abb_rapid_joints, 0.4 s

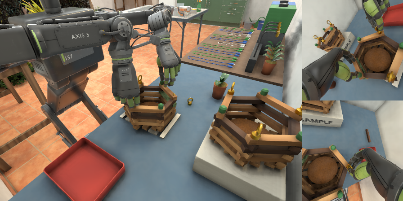R joints 107 24 -98 99 89 -95 116, 462 -71 150, -25 22 -94, 69 -65 -33, 4, tips 17 35 122, 24 57 125, 6 51 124, -9 40 59, -21 40 53. L joints 94 47 -86 113 74 -64 36, 485 106 146, -1 0 -100, -83 56 0, 34, tips 14 -22 124, 24 -71 125, 6 -71 125, -10 -40 66, -21 -39 59. Torso joints 391. Base. Camera 758 -377 482, -46 64 -62, 83 56 -3
T_ROB_R: MoveAbsJ [106.9,24.3,-98.2,99.4,89.4,-95.1,116.4], vmax, fine, tool0;
T_ROB_R: g_MoveTo 3.6;
T_ROB_R: Set_thumb [16.6,35.1,122.4];
T_ROB_R: Set_index [23.9,56.8,124.6];
T_ROB_R: Set_middle [6.2,50.8,123.8];
T_ROB_R: Set_ring [-9.4,40.0,58.5];
T_ROB_R: Set_little [-21.2,40.2,53.2];
T_ROB_L: MoveAbsJ [93.9,46.7,-86.4,112.8,74.3,-64.0,36.4], vmax, fine, tool0;
T_ROB_L: g_MoveTo 34.4;
T_ROB_L: Set_thumb [14.3,-21.8,124.5];
T_ROB_L: Set_index [23.8,-71.2,125.4];
T_ROB_L: Set_middle [6.3,-71.1,125.2];
T_ROB_L: Set_ring [-9.6,-40.3,66.0];
T_ROB_L: Set_little [-21.4,-38.9,59.3];
Set_torso [391.1];
Set_base [0.0,0.0,0.0];

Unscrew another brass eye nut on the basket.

T_ROB_R: MoveAbsJ [105.6,27.5,-96.5,100.8,86.7,-86.6,82.9], vmax, fine, tool0;
T_ROB_R: g_MoveTo 0.0;
T_ROB_R: Set_thumb [16.0,44.1,119.2];
T_ROB_R: Set_index [22.4,49.1,121.8];
T_ROB_R: Set_middle [5.6,44.3,120.6];
T_ROB_R: Set_ring [-10.4,41.0,56.9];
T_ROB_R: Set_little [-21.2,41.1,51.5];
T_ROB_L: MoveAbsJ [93.3,46.8,-86.8,113.2,73.5,-63.3,36.9], vmax, fine, tool0;
T_ROB_L: g_MoveTo 31.8;
T_ROB_L: Set_thumb [18.4,-24.8,124.4];
T_ROB_L: Set_index [23.7,-70.9,124.9];
T_ROB_L: Set_middle [6.1,-71.0,125.1];
T_ROB_L: Set_little [-21.2,-38.9,59.4];
